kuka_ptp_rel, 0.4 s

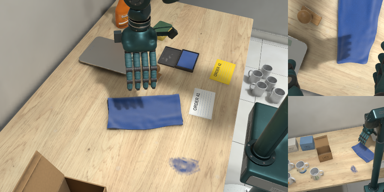R joints -91 32 90 0 58 -117, 8 599 947, 0 0 -100, -88 -48 0, 126, tips 0 -86 139, 35 84 141, 12 84 140, -12 84 141, -35 84 140. Camera -575 388 1510, 63 20 -75, 35 -94 4

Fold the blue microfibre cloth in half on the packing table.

END
